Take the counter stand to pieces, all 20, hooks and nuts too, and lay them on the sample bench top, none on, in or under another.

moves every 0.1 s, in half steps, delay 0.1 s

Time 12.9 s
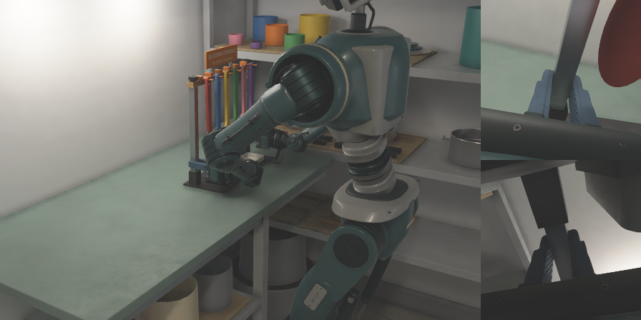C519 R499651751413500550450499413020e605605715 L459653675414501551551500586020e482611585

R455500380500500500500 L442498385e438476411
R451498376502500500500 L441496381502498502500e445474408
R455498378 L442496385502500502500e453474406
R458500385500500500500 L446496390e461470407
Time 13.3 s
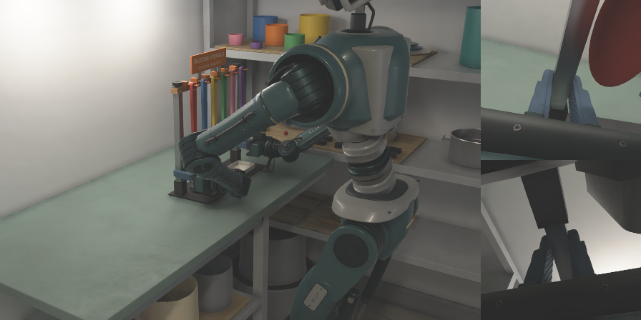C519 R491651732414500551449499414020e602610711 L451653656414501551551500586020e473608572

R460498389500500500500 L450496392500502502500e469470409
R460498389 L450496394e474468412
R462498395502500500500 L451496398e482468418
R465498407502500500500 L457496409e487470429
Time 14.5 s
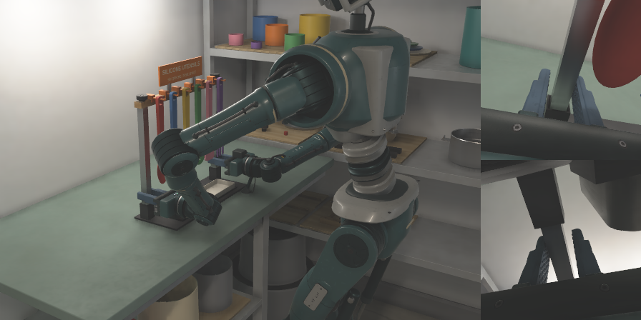C519 R476651689415500553447499415032e585626694 L432653615416500554554500584032e465596538

L500500500
hold
hold
hold
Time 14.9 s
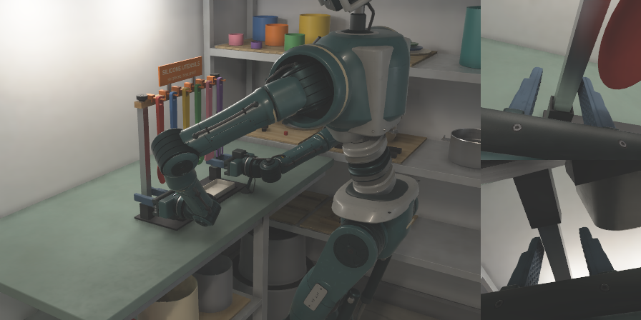C519 R476651689415500553447499415044e585627694 L432653615416500554554500584044e465596538

hold
R511500493 L511500493
R523498486 L523500486
R538500477 L536500477
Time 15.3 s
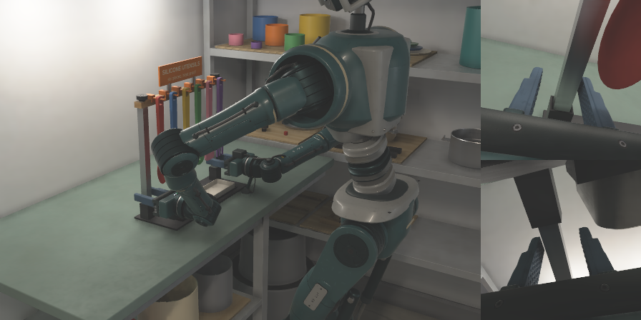C519 R476651689415500553447499415044e586627694 L433653615416500554554500584044e465596537

R544494471 L546496473e514510469
R545472467 L556472474500498502500
R539442463500498500491e525492514 L563444483500496502491
R520420451500496500500e507494511 L564422507
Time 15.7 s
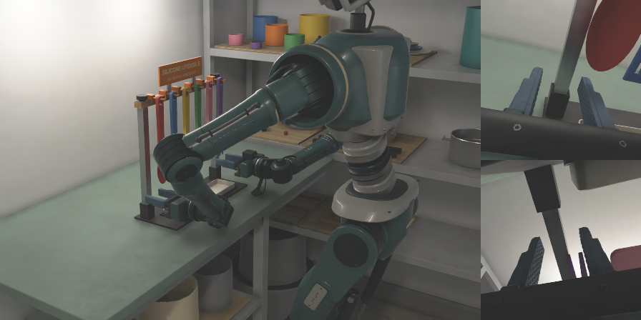C519 R485649683415500553447500415044e592627694 L442651609415500553553500585044e467597532

R498410440500494500500e486500501 L558410530
R481404432500492500500 L549404548
R477408434500492500500 L544408553
R478420442500492502500 L538418549500502500500
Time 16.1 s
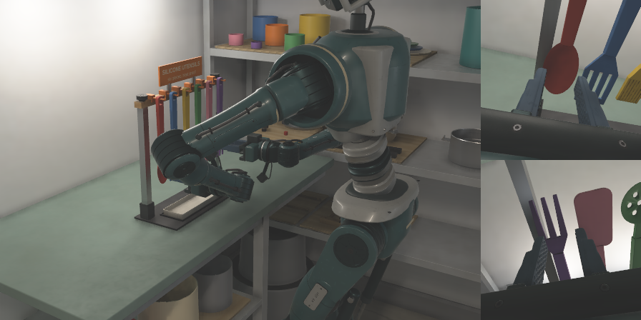C519 R486631671413501549451500413035e590627695 L454633614415500552552500585035e466594531

R483436455500494502500 L531434540500504500500e488490533
R490464473 L516462523e490490521
hold
hold
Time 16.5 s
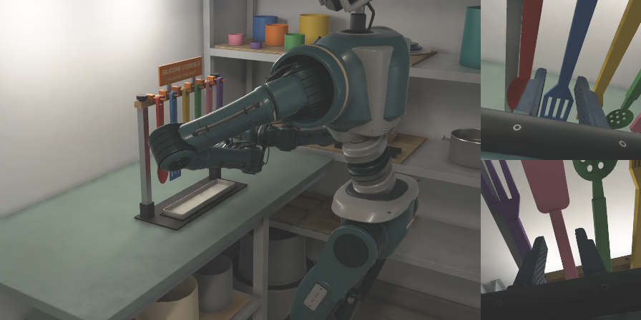C519 R483618662411500545455499411035e583628691 L460620622416501554554500584035e463592538

R500500500 L500500500
B500501500
B499506500
B497513500
B494521500
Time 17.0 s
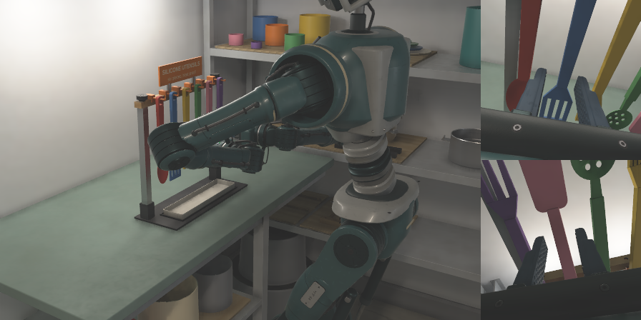C519 R482618661411500545455499411035e582628689 L460619621416500554554500584035e462592536

B493526500
B494525499
B496519499
B498510500
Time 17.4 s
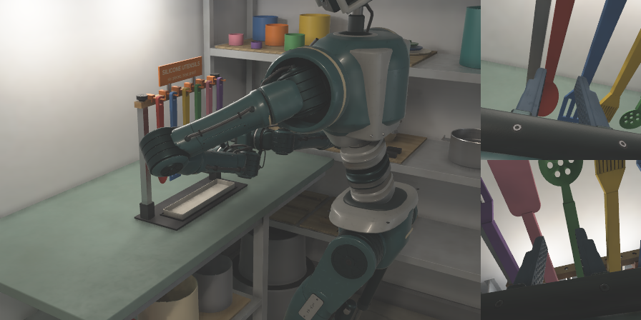C519 R479617651411500545455500411035e579628681 L457619612416500554554500584035e460592528

hold
hold
R483500509 L485500513 B500500500
R467500516500498500500 L468500522
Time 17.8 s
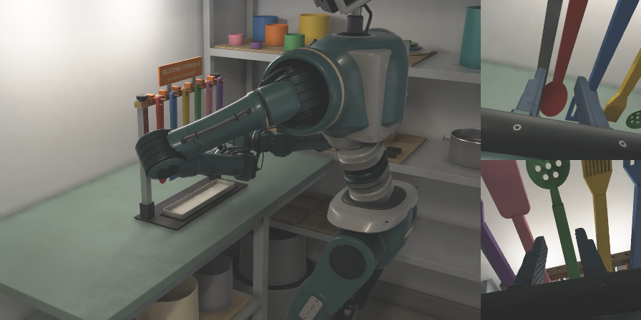C519 R478618649411500545455499411035e578628679 L456619610416500554554500584035e459592526

R454500521 L458500527
R454500523 L458500529
R467500518500498498500 L468500524
R481500511502498498464 L481500513500502500464
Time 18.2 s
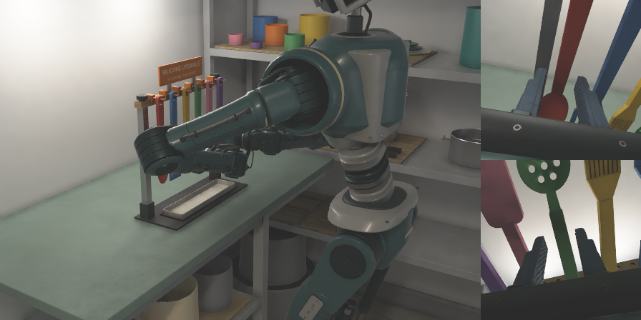C519 R470617653411500545455499411035e574627679 L449619615416500554554500584035e458591527

R492500503 L492500505
R496500502 L496498502
L498500502
L500498500
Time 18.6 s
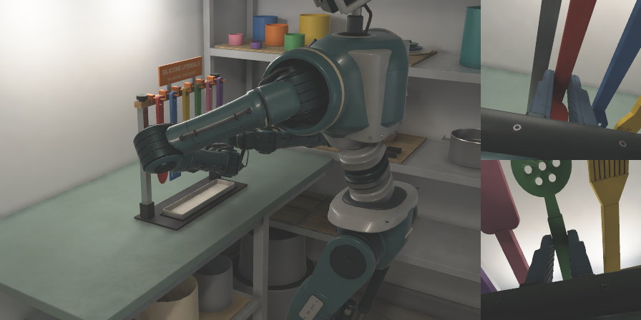C519 R467617654410500544456501410017e573626680 L446620617416500554554500584017e458590527

R504492498 L504492498
R511486493 L511488493
R523488486 L525490484e500498498
R536496477 L536494477
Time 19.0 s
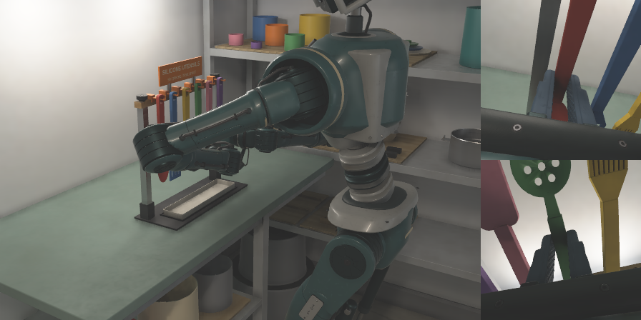C519 R468616654410500544456501410016e573626680 L447618616416500554554500584016e458590526

R540498475 L538496477
R534498478 L534500478
R519500489 L519500487
R506500496
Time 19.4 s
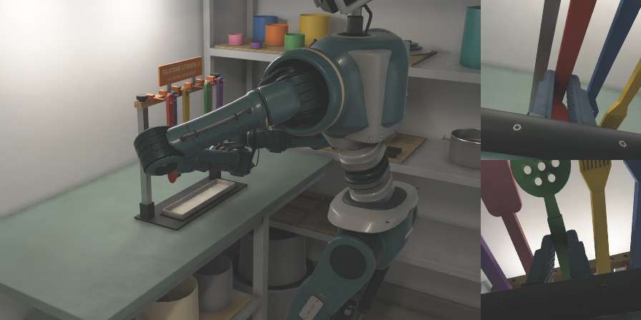C519 R476615649410500544456500410016e576628679 L454617612416500554554500584016e458591525

L500500500
hold
R504502502498500500500 L502502496
R523512512492502495500 L504512476498500494500
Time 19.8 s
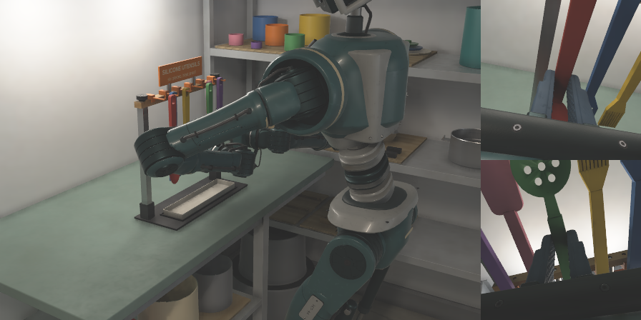C519 R476615648410500544456500410016e577628679 L455618611416500554554500584016e458591525

R545526521487504491500 L504526452495502488500
R568542535481506485500 L497538432490504479500
R581554548477508480500e578480536 L490546423486504475500e519458411
R586560558476508476500 L475548426482502471500
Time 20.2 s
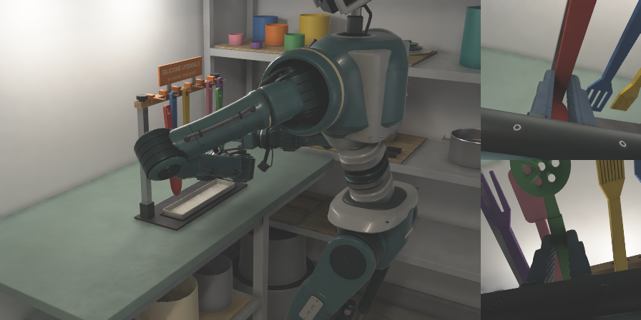C519 R489624655413515546453493412016e589626684 L454625598418515555556498583016e461586510

R583562564474508472500 L463548431480502468500
R581562568474508470500 L457544433478502466500
R577560570474506470500 L457538435476502466500
R567556575474504468500 L456534439476502466500
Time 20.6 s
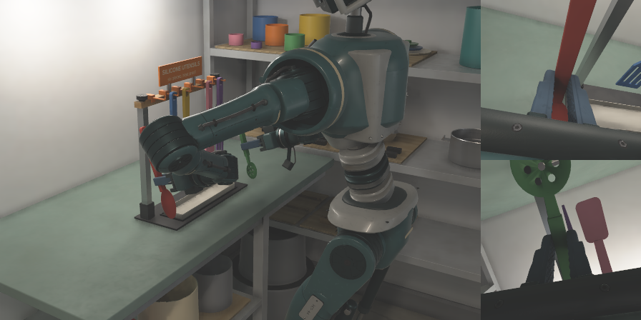C519 R506636669421541545447488416016e607614694 L446634584425542552556498583016e469575492

R554552578476502466500 L456534441476502466500
R540544577478498466500 L458534443476502466500
R531538572481496464500 L460534447478500466500
R523532566481496464500 L462534451478498468500
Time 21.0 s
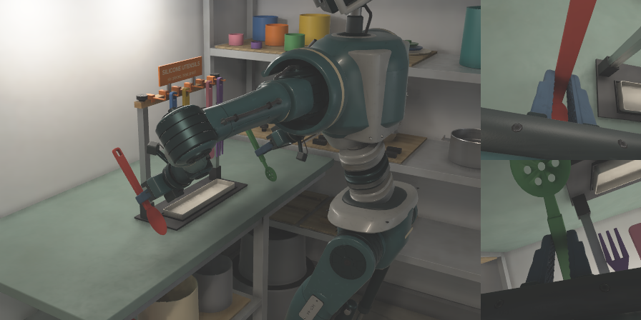C519 R515645683431563537444487418016e615601701 L438640574437563545557498582016e476569484

R518528561481496464500 L463538453476498468500
R514528557481496462500 L467540455476498466500
R512528551483494463500 L469542458476498466500
R511528543483494463500 L473542460476498466500e470490526
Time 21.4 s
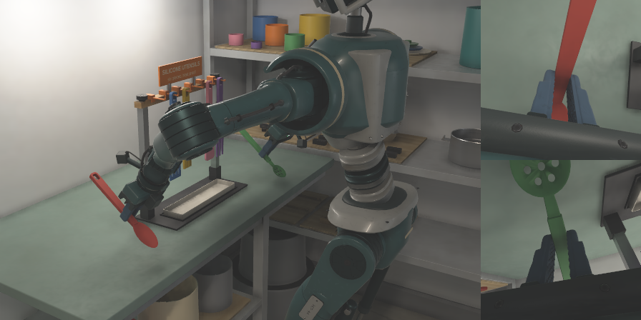C519 R518651696449582526444491418016e616590706 L431648564454583532555498583016e477567483

R509530537483496465500 L475542464476498466500
R510532533483496463500 L476542466476498466500
R510532529483496463500 L480544468476498466500
R510530523483496463500 L482544471476498468500
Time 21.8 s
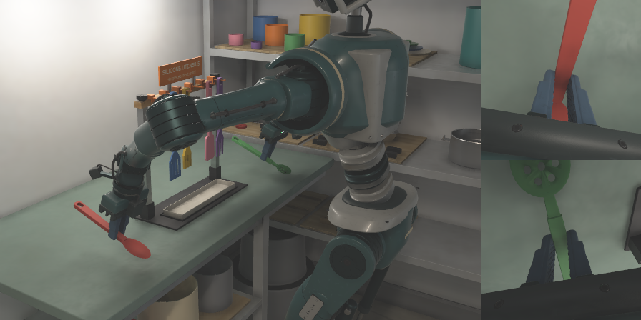C519 R520657704472595513445496416016e609590708 L426657557475595517554499584016e471566489

R511532519485496465500 L484542473478498468500
R509534513486496469500 L488542479482498473500e468518550
R507534509490496473500 L491540485486498477500e475526544
R506536504493498483500 L497540492491500487500e481524535
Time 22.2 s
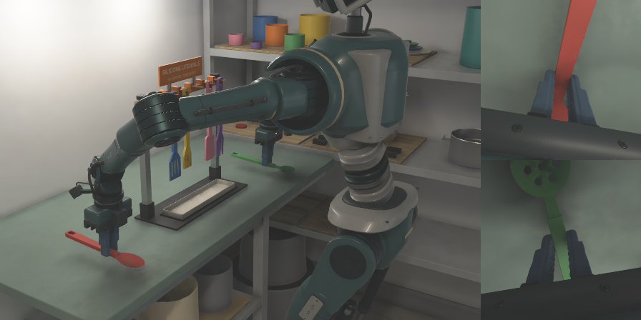C519 R521664707495600502447499415016e599594708 L422666552496600503553500585016e463567500

R502536502 L498536496496500496500
R502528500500500500500 L500528498
R500516500502500502515 L500516500500500500515
L500508500
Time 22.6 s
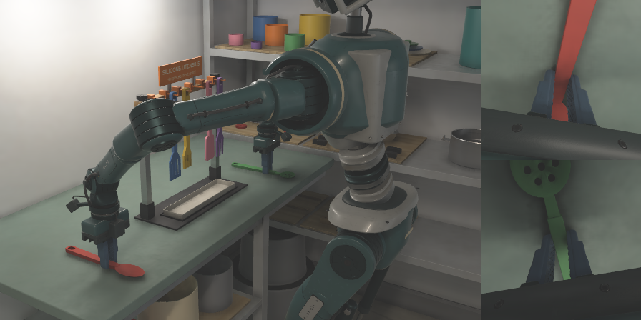C519 R522670708500600500448500415017e595597707 L422672551500600500552500585016e461571505

R500504500500500500500
hold
L500500500
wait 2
R500482500 L500482500
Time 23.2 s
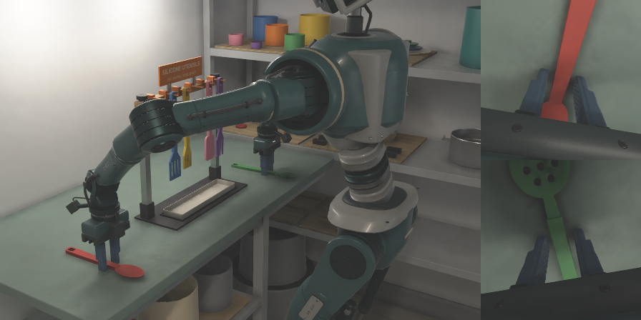C519 R522671708500600500448500415031e595598706 L422673551500600500553500585031e460572506

R500466500 L502466502502500502500
R491468491506502506500 L505470512503500508500
R479478480513504511500 L510486527507500515500
R468470470519504517500 L517480539510502521500
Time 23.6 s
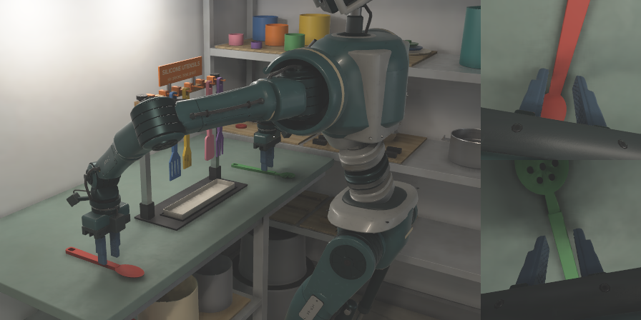C519 R521666707498600501448500415031e596596707 L423668552498600501553500585031e462570503

R463454463522504522505 L520462550514502525505
R459442455526506526500 L526450558518502531500
R456440451528506526500 L527450562520500534500
R454440446528504528500 L531450566520500534500
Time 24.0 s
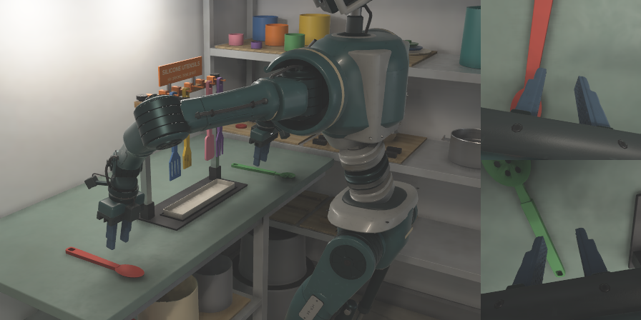C519 R514658700484597517444506417036e596596707 L427662561480597510553502585036e464568498

R454442444528504530500 L533448571520502534500
R456444445526504530500 L537448573521502536500e495500508
R456444443526502532500 L539450573521502536500e491508513
R458448445526500532500 L541450575522502534500e484514527
